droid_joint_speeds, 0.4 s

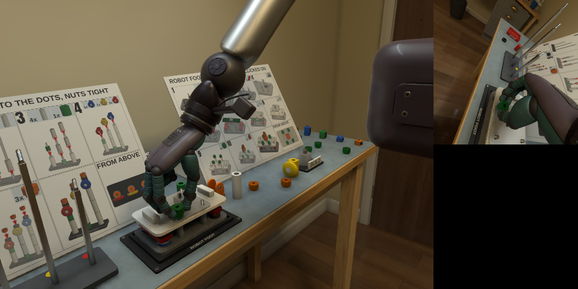R joints 30 70 43 112 -37 5 -52, 428 163 76, -1 0 -100, 22 97 0, 15, tips 14 30 124, 23 60 125, 6 60 124, -10 43 56, -22 42 51. Torso joints 866. Base. Camera 51 399 329, 71 -63 -31, -68 -74 -6

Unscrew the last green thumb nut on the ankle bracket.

[-0.24, 0.45, 0.47, -0.75, -0.10, 1.76, -1.56, 0.99, 0.000, 0.000, 0.000, 0.000, 0.000, 0.000, 0.000, 0.000, 0.000, 0.000, 0.000, 0.000, 0.000, 0.000, 0.000, 0.000, 0.000, 0.000, 0.002]
